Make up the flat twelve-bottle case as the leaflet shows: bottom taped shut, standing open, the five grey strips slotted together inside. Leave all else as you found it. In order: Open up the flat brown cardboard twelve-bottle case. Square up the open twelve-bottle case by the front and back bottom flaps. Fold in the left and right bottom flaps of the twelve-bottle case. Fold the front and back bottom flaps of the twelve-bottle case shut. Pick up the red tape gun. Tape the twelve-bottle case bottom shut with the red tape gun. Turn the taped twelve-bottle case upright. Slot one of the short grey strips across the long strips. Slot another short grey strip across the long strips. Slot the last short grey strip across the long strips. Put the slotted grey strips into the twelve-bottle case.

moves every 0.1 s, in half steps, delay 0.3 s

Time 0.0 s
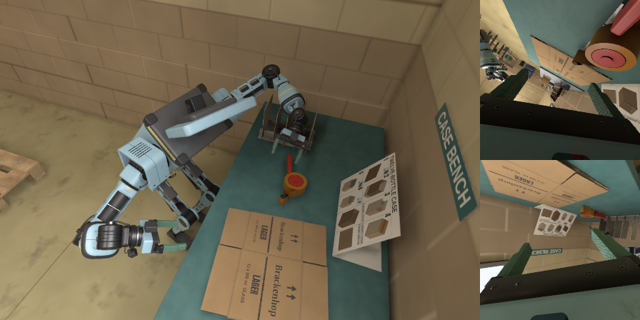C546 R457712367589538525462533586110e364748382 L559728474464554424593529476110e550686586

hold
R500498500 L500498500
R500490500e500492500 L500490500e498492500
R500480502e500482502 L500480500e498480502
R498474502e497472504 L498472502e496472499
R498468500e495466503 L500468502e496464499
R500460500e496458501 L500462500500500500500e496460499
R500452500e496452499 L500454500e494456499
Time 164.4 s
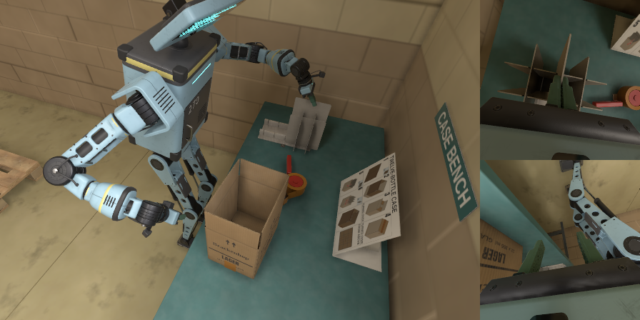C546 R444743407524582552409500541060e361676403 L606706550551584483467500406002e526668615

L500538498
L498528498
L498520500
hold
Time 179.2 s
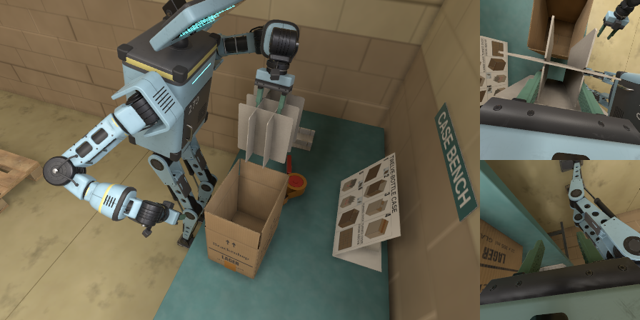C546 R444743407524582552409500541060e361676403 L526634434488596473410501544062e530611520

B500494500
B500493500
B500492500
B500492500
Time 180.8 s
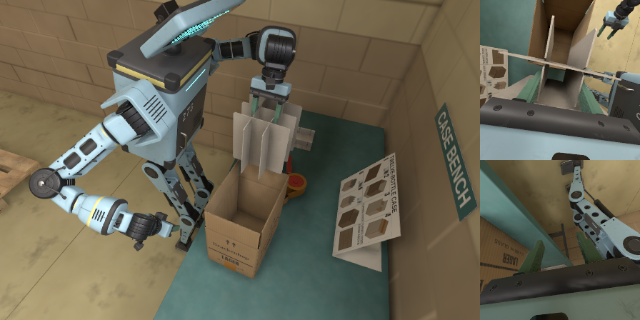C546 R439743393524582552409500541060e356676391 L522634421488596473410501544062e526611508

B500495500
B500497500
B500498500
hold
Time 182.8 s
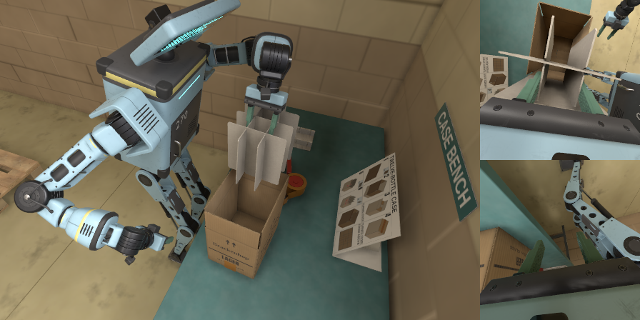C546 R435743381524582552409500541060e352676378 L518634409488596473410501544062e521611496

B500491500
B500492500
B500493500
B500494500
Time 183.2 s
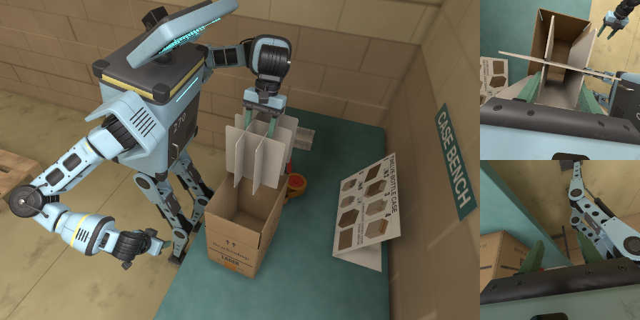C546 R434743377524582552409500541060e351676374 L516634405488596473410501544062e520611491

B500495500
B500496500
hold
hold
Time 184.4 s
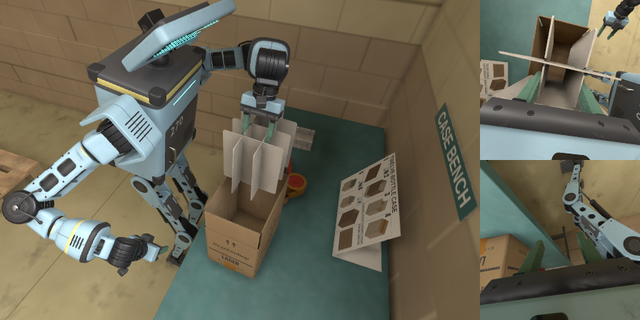C546 R432743372524582552409500541060e349676369 L515634400488596473410501544062e518611486

B500491501
B500491500
B500490500
B500490500
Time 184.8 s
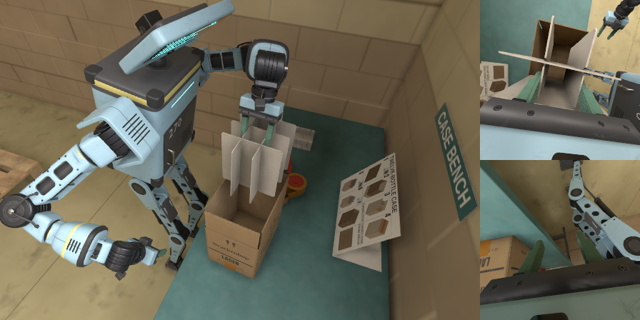C546 R431743369524582552409500541060e348676366 L513634397488596473410501543062e517611483

B500490500
B500490500
B500490500
B500490500
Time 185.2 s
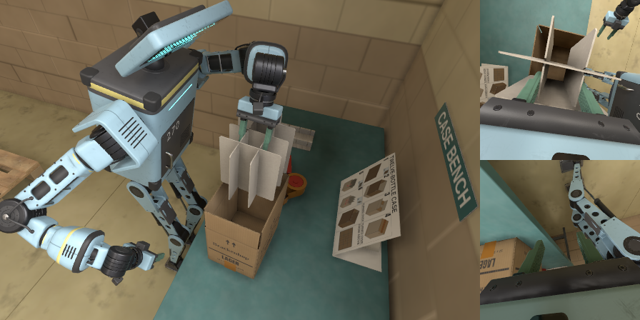C546 R429743365524582552409500541060e347676362 L512634393488596473410501543062e516611479

B500491500
B500492500
B500493500
B500494500
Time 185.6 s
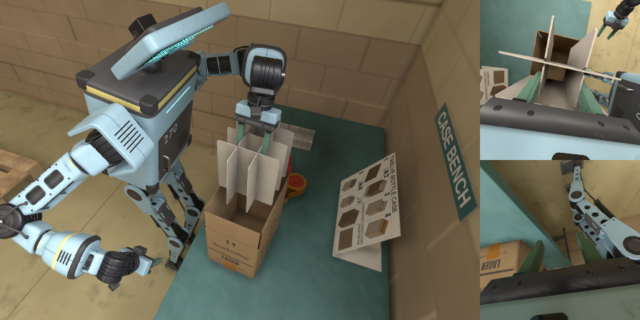C546 R428743361524582552409500541060e345676357 L511634389488596473410501543062e514611475

B500495500
B500495500
hold
B500499500
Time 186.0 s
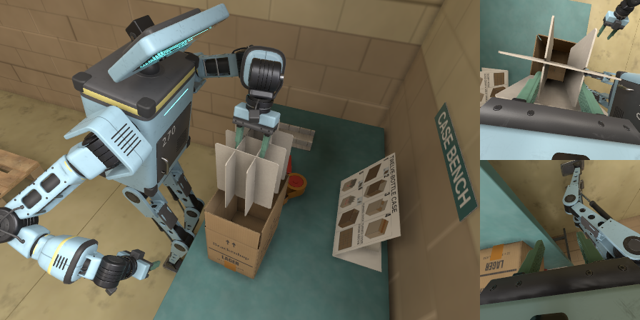C546 R427743358524582552409500541060e344676354 L510634386488596473410501543062e513611472

B500498500
B500494501
B500490501
B500490500
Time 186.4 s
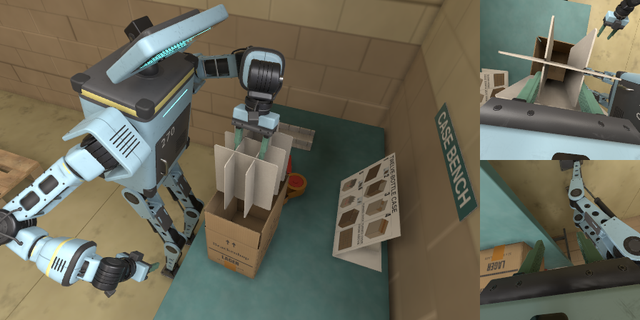C546 R427743357524582552409500541060e344676353 L509634385488596473410501543062e513611471

hold
hold
hold
hold
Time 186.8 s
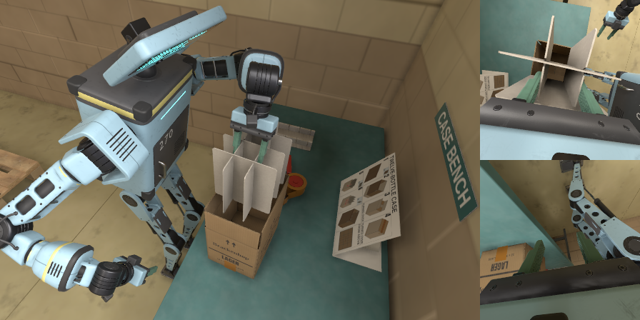C546 R425743353524582553409500541060e343676350 L508634380488596473410501543062e511611468

hold
hold
hold
hold
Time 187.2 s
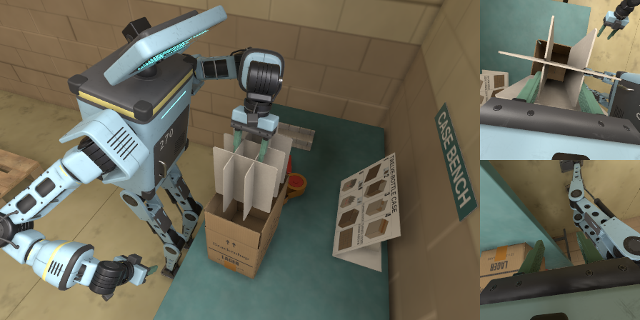C546 R426743354524582552409500541060e343676350 L508634382488596473410501543062e511611468

hold
hold
hold
L500500500
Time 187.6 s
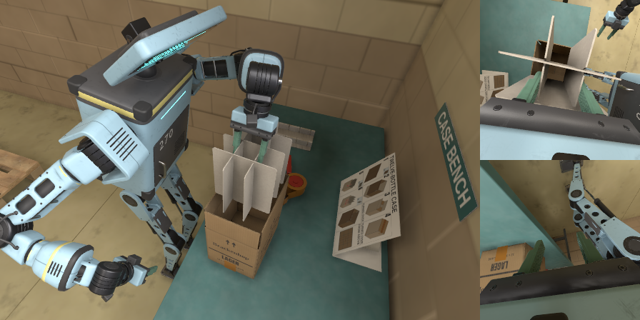C546 R426743353524582552409500541060e342676350 L508634382488596473410501543062e511611467

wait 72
L500504500502500500500
L500510498
L498520498502500500500
L500526500
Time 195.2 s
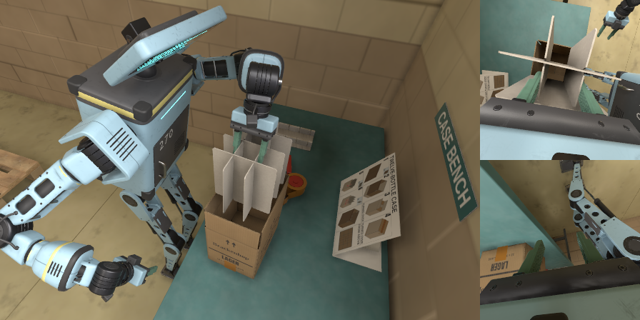C546 R426743353524582552409500541060e342676350 L508634381488596473410501543062e511611467

L502536500
L502548500
L500560500
L500568500
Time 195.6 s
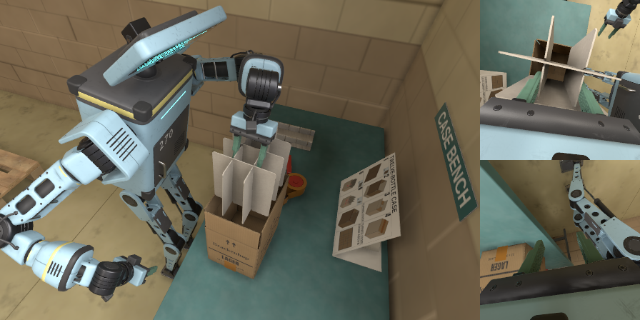C546 R426743353524582552409500541060e342676350 L508638381488596474410500543062e512614467

L500570500e516534509
L500570502e513532509
L502574502e513536509
L500578500e511540506
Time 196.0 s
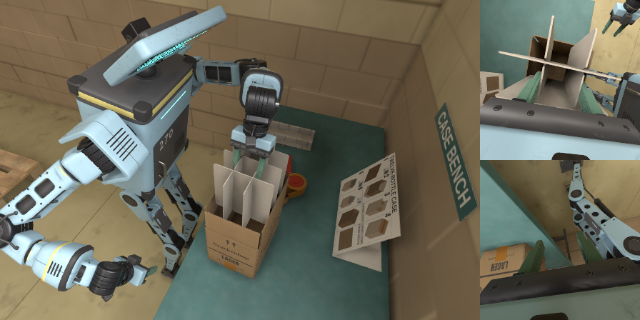C546 R426743353524582552409500541060e342676350 L508651381488596474410500543062e516621469

L500590500e509548504
L500592500e507548505
L502596500e505552503
L502600500e504554503
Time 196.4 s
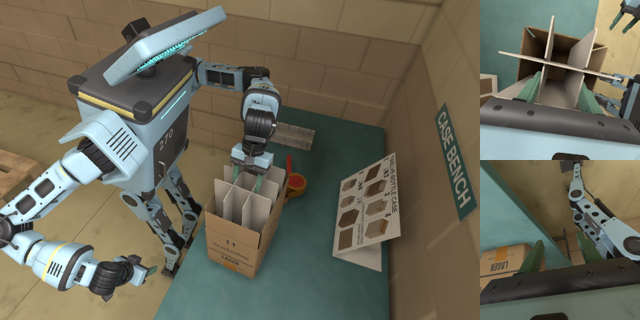C546 R425743353524582552409500541060e342676350 L509668381488596474410500543062e519630471

L500598500e500550502
L500596500500502500500e496550499
L500598500e494552499
L500594500
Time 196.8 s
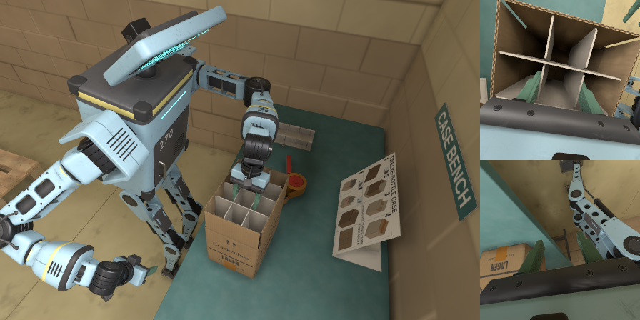C546 R426743353524582552409500541060e343676350 L509690381488596474410500543062e520641472

L500574500
L500550500
L502532502
L500520502
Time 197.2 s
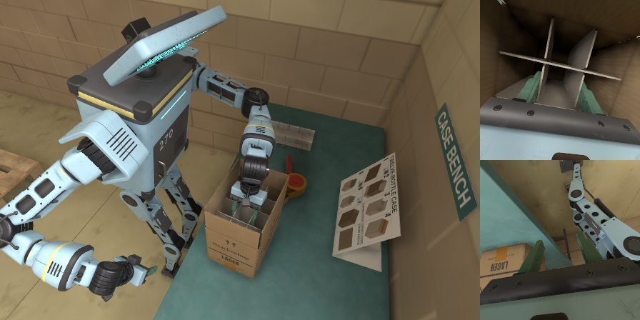C546 R426743353524582552409500541060e342676350 L509712380488596474410500544062e519653471

L500508500
hold
hold
hold
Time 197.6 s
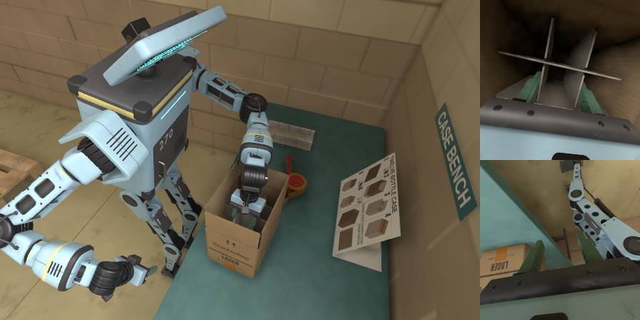C546 R426743353524582552409500541060e342676350 L509720380488596474410500544062e518658471

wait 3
L500502500
L500504500
L500506502
L500506500
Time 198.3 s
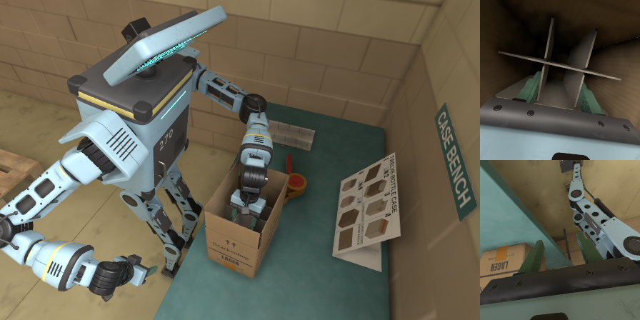C546 R426743353524582552409500541060e343676350 L509721380488596474410500544062e518658471

L500508500
L500500500
hold
hold
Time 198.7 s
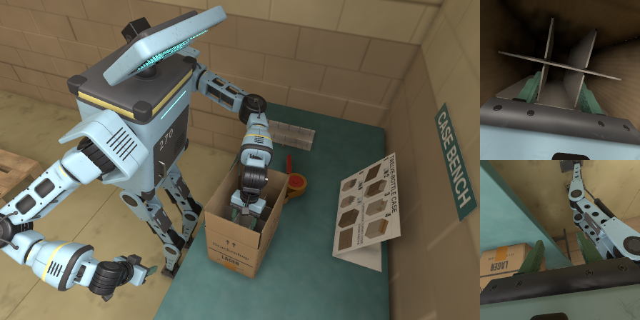C546 R426743353524582552409500541060e343676350 L509722380487596474410500544062e518659471

hold
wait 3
L500500500500500500523
hold
L500500500502500498500
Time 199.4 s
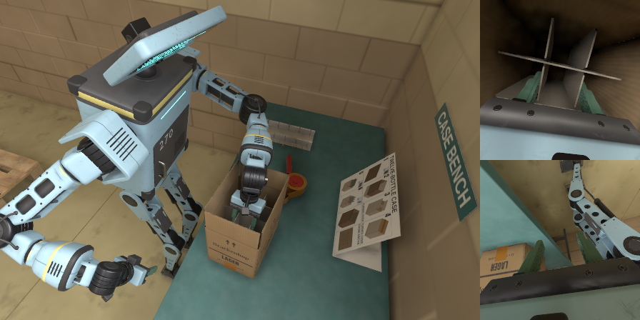C546 R426743353524582552409500541060e342676350 L509721380487596474410500544062e518659471

hold
L500498500
L500488500
L500472500
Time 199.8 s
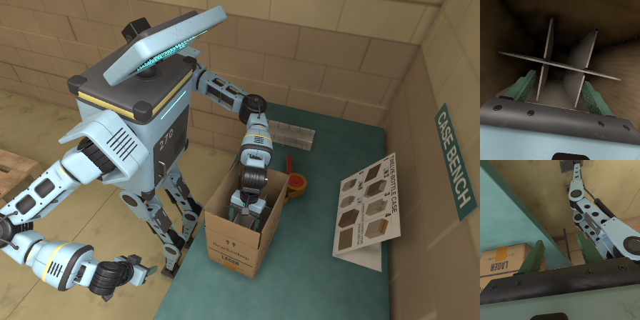C546 R426743353524582552409500541060e342676350 L509722380488596475410500544085e518659471

L500452502
L500432502502498500500
L500408500
L498392500e508438500
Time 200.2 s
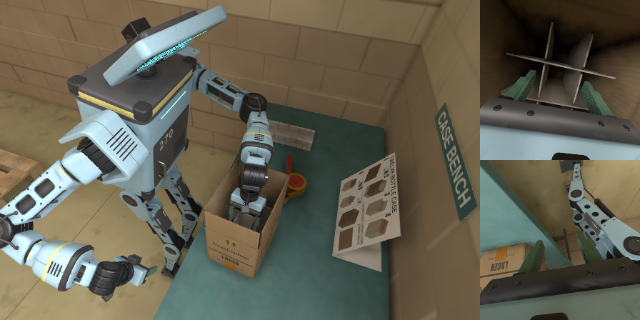C546 R426743353524582552409500541060e343676350 L509717381488596475410500544085e518657471

L500384500e506432501
L500384502e500436498
L500382502e496436497
L498386508
